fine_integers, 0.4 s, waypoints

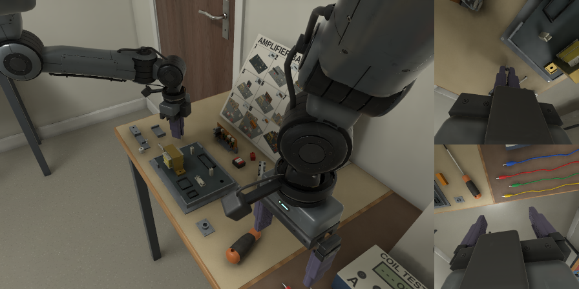R 273 -416 230, 0 0 -100, 0 -100 0, 94. L 378 150 36, 0 0 -100, -87 -49 0, 8. Base. Camera 47 -577 630, 43 65 -63, 84 -55 0
27340,-41561,22961,-31406,-15,-5,9400,37794,14971,3626,27117,-15832,-38,798,0,0,0

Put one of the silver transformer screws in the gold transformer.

27327,-41559,22959,-31407,-15,-5,9400,36153,13893,5731,26114,-17441,-13,593,-1,6,0
